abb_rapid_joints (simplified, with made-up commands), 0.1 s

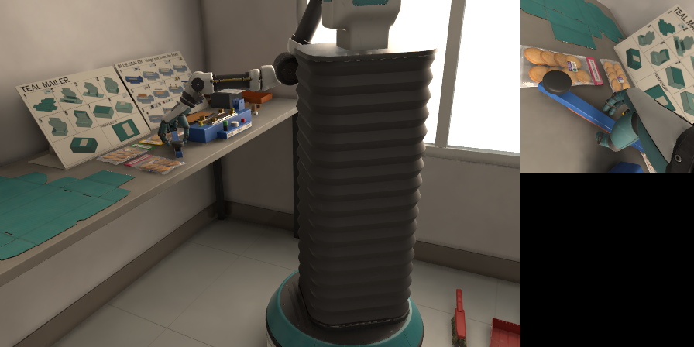R joints 19 5 71 11 -53 -11, 547 -252 812, 0 1 -100, 99 13 0, 42, tips 15 18 124, 24 75 125, 6 75 125, -10 41 63, -22 39 57. Torso joints 459. Base. Camera 397 1229 1277, -9 -92 -38, -99 12 -5
MoveAbsJ [18.7,4.5,70.9,11.0,-53.3,-10.9], v10, fine, tool0;
g_MoveTo 42.1;
Set_thumb [14.5,18.1,124.2];
Set_index [23.6,75.1,125.1];
Set_middle [6.0,75.4,125.2];
Set_ring [-10.2,41.2,63.2];
Set_little [-21.9,39.4,56.8];
Set_torso [458.8];
Set_base [0.0,0.0,0.0];

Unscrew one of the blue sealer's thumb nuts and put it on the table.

g_MoveTo 42.2;
Set_thumb [14.7,17.3,124.3];
Set_index [23.5,75.2,125.0];
Set_middle [6.0,75.5,125.2];
Set_ring [-10.2,40.1,65.7];
Set_little [-21.5,39.5,58.3];
Set_base [0.0,0.1,0.0];
